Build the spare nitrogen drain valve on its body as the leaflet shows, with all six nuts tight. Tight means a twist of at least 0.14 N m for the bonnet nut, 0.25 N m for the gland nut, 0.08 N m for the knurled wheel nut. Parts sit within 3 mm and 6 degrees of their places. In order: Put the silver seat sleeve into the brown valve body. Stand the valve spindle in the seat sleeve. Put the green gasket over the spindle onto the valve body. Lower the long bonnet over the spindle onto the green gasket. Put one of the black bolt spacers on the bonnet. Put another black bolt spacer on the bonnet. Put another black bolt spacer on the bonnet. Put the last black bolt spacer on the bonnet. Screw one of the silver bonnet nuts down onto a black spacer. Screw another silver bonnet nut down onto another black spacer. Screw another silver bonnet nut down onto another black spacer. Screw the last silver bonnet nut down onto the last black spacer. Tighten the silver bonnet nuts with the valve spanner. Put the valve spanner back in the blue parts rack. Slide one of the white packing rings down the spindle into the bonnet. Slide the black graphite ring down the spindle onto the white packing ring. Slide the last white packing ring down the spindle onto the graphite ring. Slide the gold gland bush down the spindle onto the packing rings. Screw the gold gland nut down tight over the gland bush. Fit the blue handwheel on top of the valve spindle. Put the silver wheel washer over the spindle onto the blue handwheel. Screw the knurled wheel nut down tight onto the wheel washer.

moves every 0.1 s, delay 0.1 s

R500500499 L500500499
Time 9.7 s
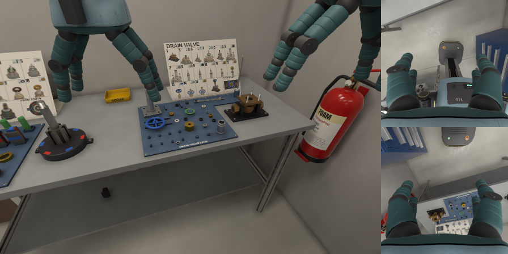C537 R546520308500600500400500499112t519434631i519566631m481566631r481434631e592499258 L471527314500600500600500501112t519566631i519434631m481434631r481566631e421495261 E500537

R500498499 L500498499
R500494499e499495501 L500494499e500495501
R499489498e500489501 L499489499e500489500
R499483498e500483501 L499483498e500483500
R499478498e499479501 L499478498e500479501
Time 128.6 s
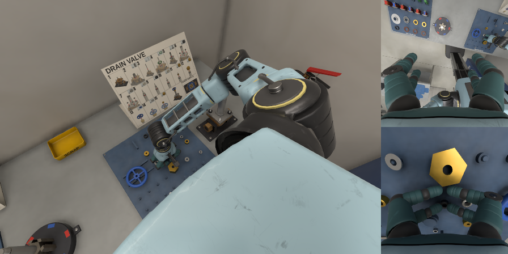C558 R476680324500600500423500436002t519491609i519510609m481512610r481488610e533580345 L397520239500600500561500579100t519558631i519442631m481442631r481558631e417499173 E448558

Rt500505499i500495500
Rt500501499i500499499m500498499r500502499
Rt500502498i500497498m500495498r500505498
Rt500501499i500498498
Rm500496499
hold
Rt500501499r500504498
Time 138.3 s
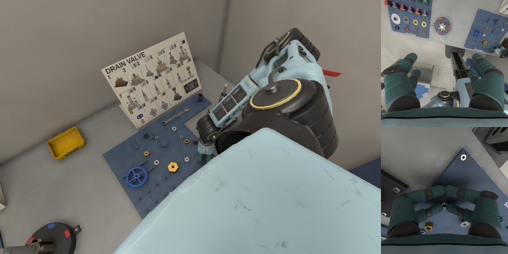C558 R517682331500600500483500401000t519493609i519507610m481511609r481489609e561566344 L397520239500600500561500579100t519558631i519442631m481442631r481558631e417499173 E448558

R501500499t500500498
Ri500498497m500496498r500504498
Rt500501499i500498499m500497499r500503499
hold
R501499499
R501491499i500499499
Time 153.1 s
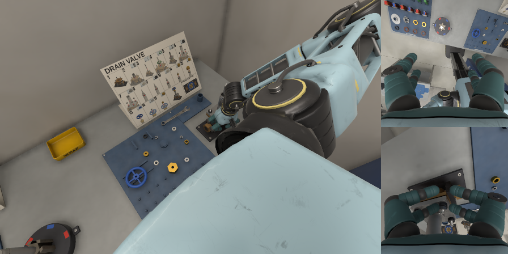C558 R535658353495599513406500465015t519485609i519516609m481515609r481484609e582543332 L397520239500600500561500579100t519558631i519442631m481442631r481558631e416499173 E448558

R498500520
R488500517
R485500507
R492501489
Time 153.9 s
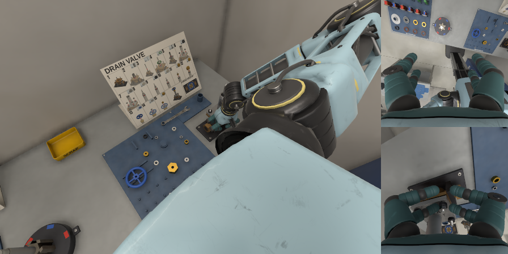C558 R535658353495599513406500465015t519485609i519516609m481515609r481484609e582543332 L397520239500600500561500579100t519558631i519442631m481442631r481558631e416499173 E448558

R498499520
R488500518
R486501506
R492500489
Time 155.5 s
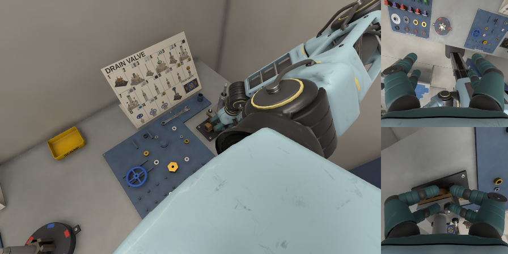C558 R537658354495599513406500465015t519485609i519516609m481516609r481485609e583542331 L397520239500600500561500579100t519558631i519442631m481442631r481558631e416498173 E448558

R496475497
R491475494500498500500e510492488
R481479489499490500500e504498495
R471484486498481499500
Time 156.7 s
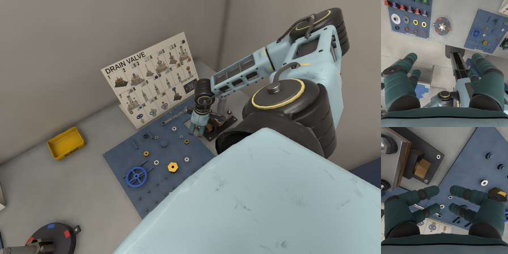C558 R506662351497600500486499401015t519485609i519516609m481515609r481485609e566558343 L397520239500600500561500579100t519558631i519442631m481442631r481558631e416499173 E448558

R468531504501461497500
R475529503501471498500
R485523501502483499500
R493517500
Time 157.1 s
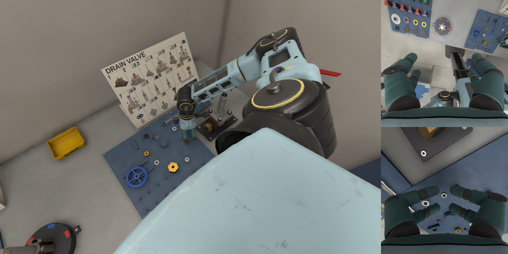C558 R496673352500600499526499403015t519485609i519516609m481515609r481485609e554568346 L397520239500600500561500579100t519558631i519442631m481442631r481558631e417499172 E448558

R498510499
R500506500
hold
R500501500500500500500
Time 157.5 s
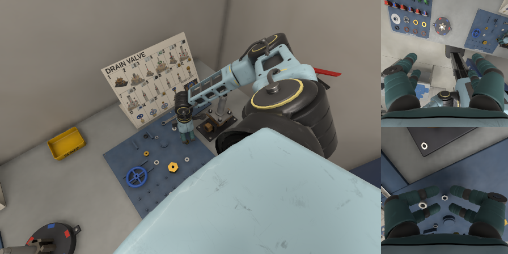C558 R495676352500600500528500404015t519485609i519516609m481515609r481485609e552570346 L397520239500600500561500579100t519558631i519442631m481442631r481558631e417499173 E448558

hold
hold
R501499499
hold
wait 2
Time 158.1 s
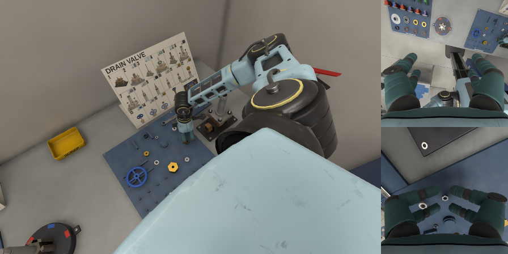C558 R495676352500600500528500404015t519485609i519516609m481515609r481485609e552570346 L397520239500600500561500579100t519558631i519442631m481442631r481558631e417499173 E448558

R501499499
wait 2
R501507499t500501500i500499500e495502501
R501513498e492505501
R501516498
R500513499
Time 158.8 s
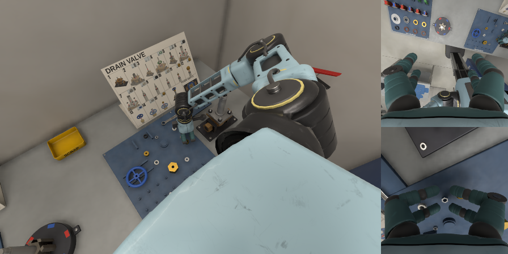C558 R495678352500600500528500404014t519485609i519515609m481515609r481485609e550571346 L397520239500600500561500579100t519558631i519442631m481442631r481558631e417499173 E448558

R501508499
hold
hold
hold
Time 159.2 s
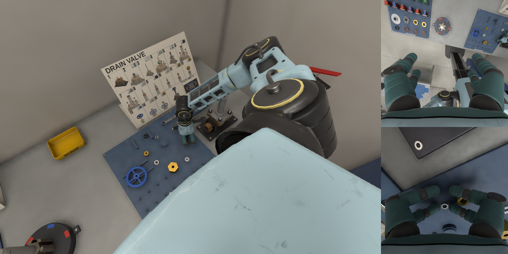C558 R496681352500600500528500404013t519486609i519515609m481515609r481485609e549572346 L397520239500600500561500579100t519558631i519442631m481442631r481558631e417498173 E448558

hold
Rt500505500i500495500m500495500r500505500
hold
Rt500505500i500495500m500495500r500505500
Rt500505500i500495500m500495500r500505500
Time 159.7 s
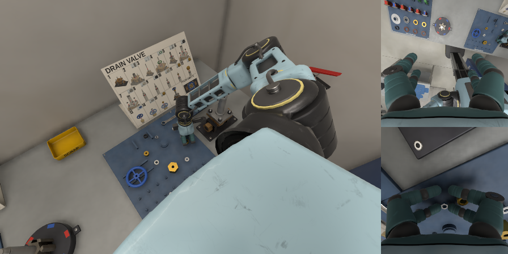C558 R496681352500600500528500404006t519490609i519511609m481512609r481488609e549572346 L397520239500600500561500579100t519558631i519442631m481442631r481558631e417498173 E448558

Rt500505500i500495500m500501500r500499500
Rt500505500i500495500m500501500r500499500
Rt500500499i500499499m500498499r500502499
R500500499i500499497m500497498r500503498
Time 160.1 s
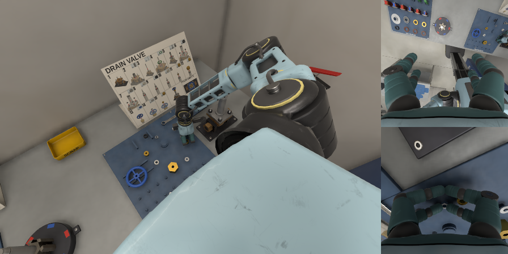C558 R495681352500600500528500404000t519494610i519507610m481511609r481489609e549572346 L397520239500600500561500579100t519558631i519442631m481442631r481558631e417498173 E448558

Rt500499498i500499497
Rt500501498i500498497m500496498r500504498
Rt500503499i500496498m500495498r500505498
Rt500503499i500496498m500494497r500506497
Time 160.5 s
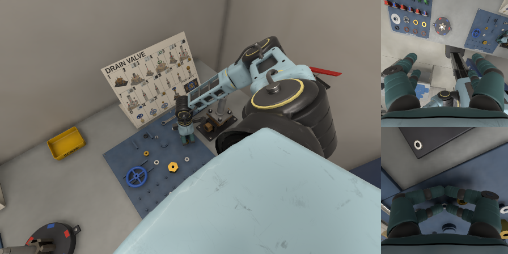C558 R495681352500600500528500404000t519494608i519507608m481510608r481490608e549572346 L397520239500600500561500579100t519558631i519442631m481442631r481558631e417498173 E448558

R501498499t500501500i500499500m500497499r500503499
R501491499
R503481499
R510469496
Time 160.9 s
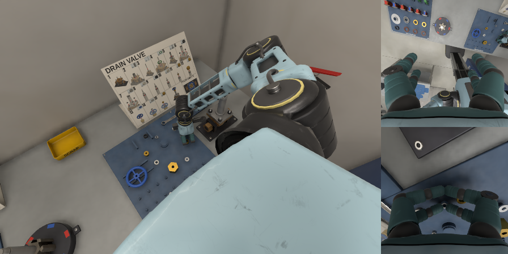C558 R496678352500600500528500404000t519494608i519507608m481510609r481490609e551570346 L397520239500600500561500579100t519558631i519442631m481442631r481558631e417498173 E448558

R520462493
R533456489
R545452486500501500500
R553450485499502500500
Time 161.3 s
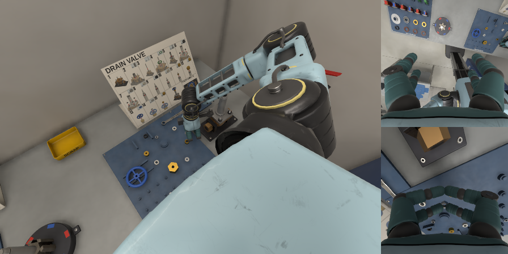C558 R506663349500600501527501404000t519494608i519507608m481510609r481490609e564559344 L397520239500600500561500579100t519558631i519442631m481442631r481558631e417498173 E448558

R558451485499503500500
R561454488499503499500
R562456492499503499500
R561459499499503499500e538454451
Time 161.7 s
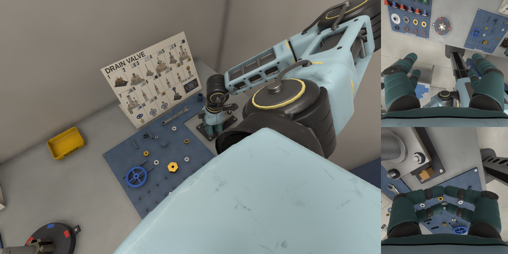C558 R526647345500600501524501403000t519494608i519507608m481510609r481490609e582541331 L397520239500600500561500579100t519558631i519442631m481442631r481558631e416499173 E448558

R557463506499503499500e530461452
R550471515500503500500
R541480523
R531490531500502500500
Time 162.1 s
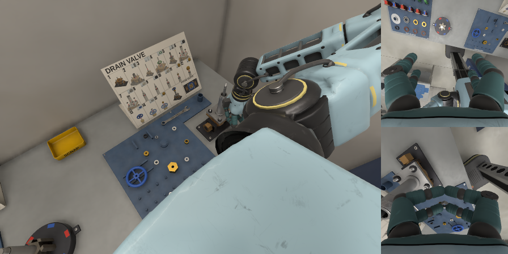C558 R544636350500600501521501402000t519494608i519507608m481510609r481490609e590530317 L396520239500600500561500579100t519558631i519442631m481442631r481558631e416499173 E448558

R522499537
R512509541500502499500
R504518542
R499524534
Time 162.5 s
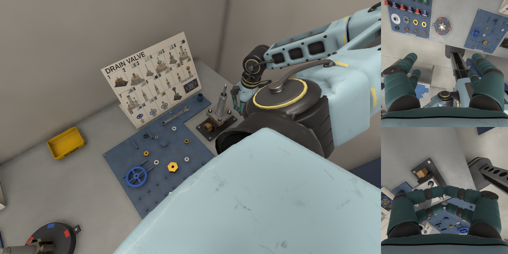C558 R550638364500600500519500402000t519494608i519507608m481510609r481490609e589533321 L396520239500600500561500579100t519558631i519442631m481442631r481558631e416499173 E448558

R497527524501501500500
R498523512
R500518504
R501511499
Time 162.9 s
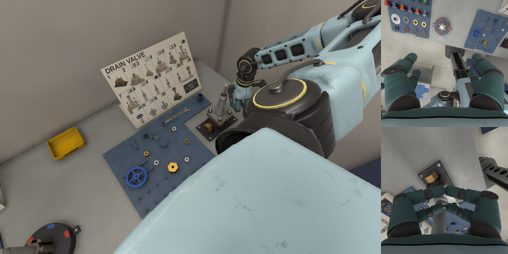C558 R549647370500600500518500402000t519494608i519507608m481510609r481490609e585539328 L397520239500600500561500579100t519558631i519442631m481442631r481558631e416499172 E448558

R500506498
hold
hold
hold
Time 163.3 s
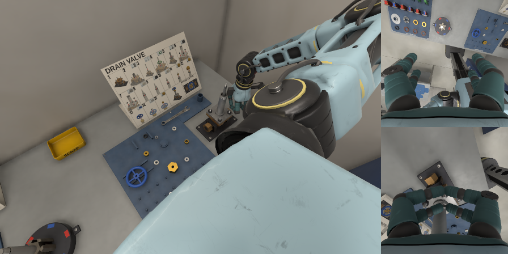C558 R549649370500600500518500402000t519494608i519507608m481510609r481490609e584539329 L397520239500600500561500579100t519558631i519442631m481442631r481558631e416499173 E448558

hold
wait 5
R499499498
hold
hold
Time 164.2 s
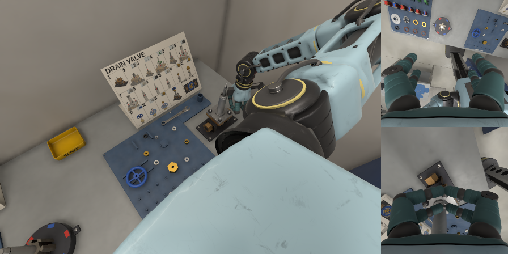C558 R549649370500600500518500402000t519494608i519507608m481510609r481490609e584539329 L397520239500600500561500579100t519558631i519442631m481442631r481558631e416499173 E448558

hold
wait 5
R501506499
R501511499
R501513499
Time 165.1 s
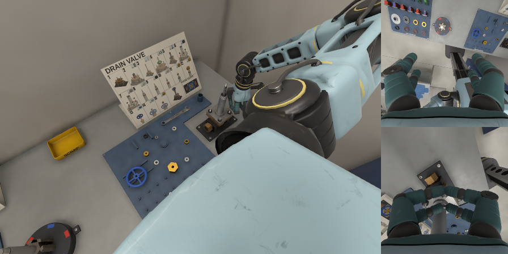C558 R549650370500600500518500402000t519494608i519507608m481510609r481490609e583540330 L397520239500600500561500579100t519558631i519442631m481442631r481558631e416499173 E448558

R501511499
R501509499
R500507499
hold
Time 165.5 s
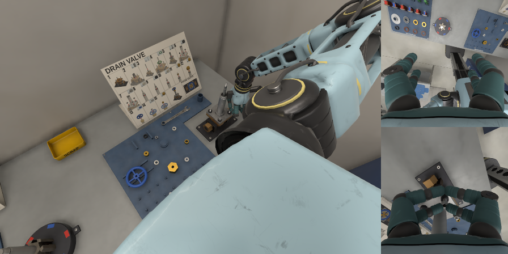C558 R549654370500600500518500402000t519494608i519507608m481510609r481490609e582542331 L397520239500600500561500579100t519558631i519442631m481442631r481558631e416499173 E448558

hold
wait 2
R500498499t500499500i500500499m500498499r500502499
R501497499t500496500i500503500m500501499r500499499
R504499499499500504500t500492501i500507501m500505500r500495500
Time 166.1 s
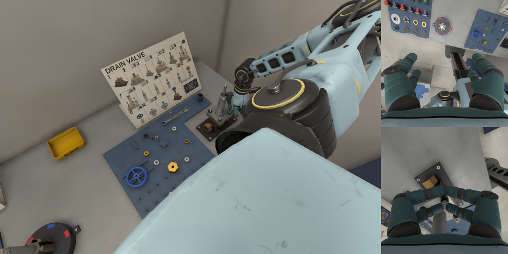C558 R549655370500600500518500402000t519493608i519507608m481510609r481491609e582542332 L397520239500600500561500579100t519558631i519442631m481442631r481558631e416499173 E448558

R507502500498500507500t500492501i500508501m500506500r500494500
R507508504498500510500
R503511506498500510500
R491509504499500508500m500501500
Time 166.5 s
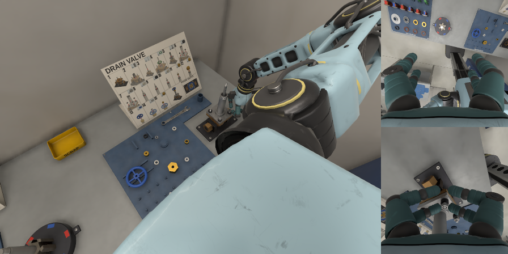C558 R551656371492600498518499402013t519485609i519515609m481515609r481485609e582543332 L397520239500600500561500579100t519558631i519442631m481442631r481558631e416499173 E448558

R480504498
R482500489
R490499485
R509499488m500498499e507497493
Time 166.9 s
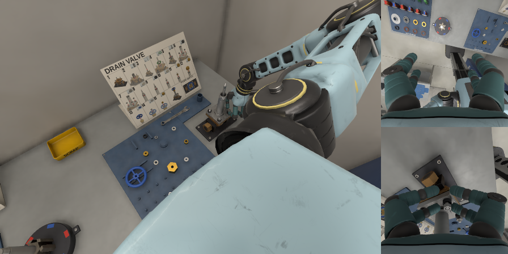C558 R545658370486599497518500402015t519485609i519516609m481517610r481485609e581544333 L396520239500600500561500579100t519558631i519442631m481442631r481558631e416499173 E448558

R521499496
R519499507
R510500512
R492499509
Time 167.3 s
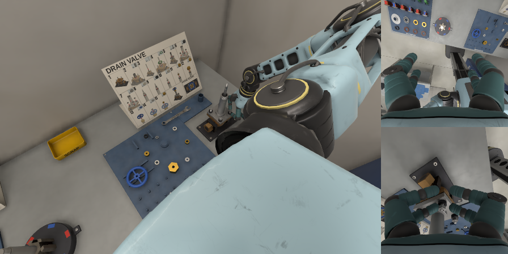C558 R551658370486599497518500402015t519485609i519516609m481516609r481483609e583544331 L397520239500600500561500579100t519558631i519442631m481442631r481558631e417499173 E448558

R479500501
R481499491
R490499485
R509499488
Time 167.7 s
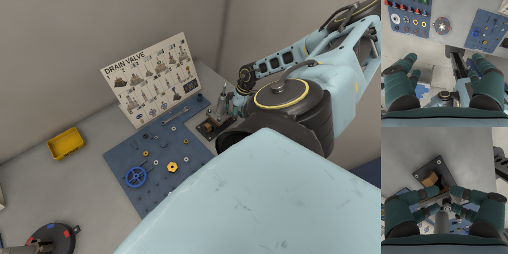C558 R545658370486599497518500402015t519485609i519516609m481517609r481484609e581544332 L396520239500600500561500579100t519558631i519442631m481442631r481558631e416499173 E448558

R521499496
R520499507
R510500513
R491500510
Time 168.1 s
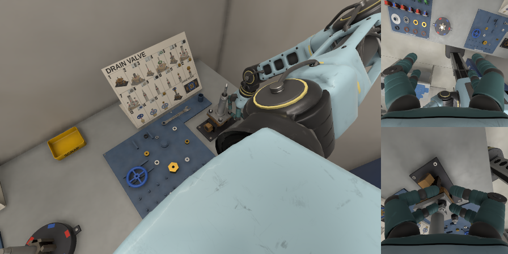C558 R551658370486599497518500402015t519485609i519516609m481516609r481483609e583543331 L397520239500600500561500579100t519558631i519442631m481442631r481558631e417499173 E448558

R479500501
R481499490
R490499485
R509499488
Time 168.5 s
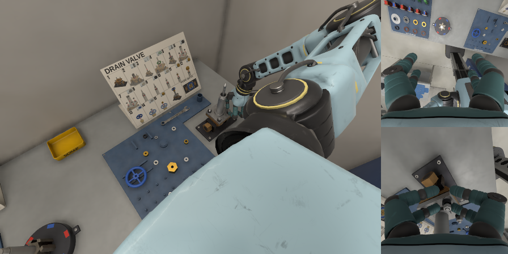C558 R545658370486599497518500402015t519485609i519516609m481517609r481484609e581544332 L396520239500600500561500579100t519558631i519442631m481442631r481558631e416499173 E448558

R522499496
R520499507
R510500513
R491500510
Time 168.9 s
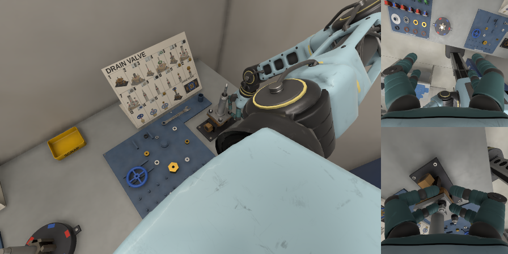C558 R551658370486599497518500402015t519485609i519516609m481516609r481483609e583543331 L397520239500600500561500579100t519558631i519442631m481442631r481558631e417499173 E448558

R479499501
R481499490
R490499485
R509499488e507497493
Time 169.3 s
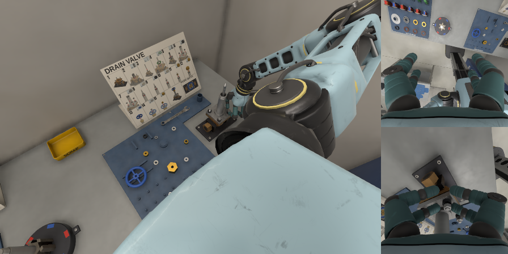C558 R545658370486599497518500402015t519485609i519516609m481517609r481484609e581544333 L396520239500600500561500579100t519558631i519442631m481442631r481558631e416499173 E448558

R521499496
R519499507
R510500512
R491499510
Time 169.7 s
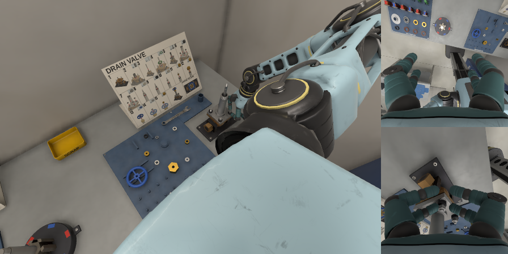C558 R551658370486599497518500402015t519485609i519516609m481516609r481483609e583544331 L397520239500600500561500579100t519558631i519442631m481442631r481558631e417499173 E448558

R479500501
R481499491
R490499485
R509499488
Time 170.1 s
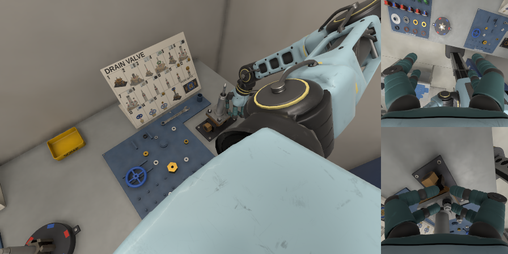C558 R545658370486599497518500402015t519485609i519516609m481517609r481484609e581544332 L396520239500600500561500579100t519558631i519442631m481442631r481558631e416499173 E448558

R522499496
R520499507
R510500512
R491499510
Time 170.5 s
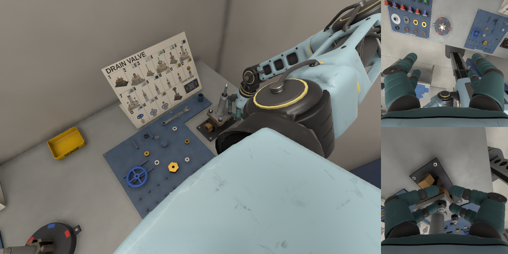C558 R551658370486599497518500402015t519485609i519516609m481516609r481483609e583544331 L397520239500600500561500579100t519558631i519442631m481442631r481558631e417499173 E448558

R479500501
R481499491
R490499485
R509499488
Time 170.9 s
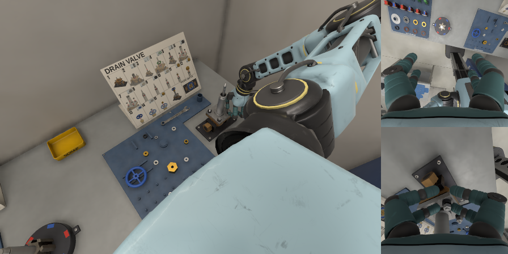C558 R545658370486599497518500402015t519485609i519516609m481517609r481484609e581544332 L396520239500600500561500579100t519558631i519442631m481442631r481558631e416499173 E448558

R522500496
R520499507
R510500513
R491499509
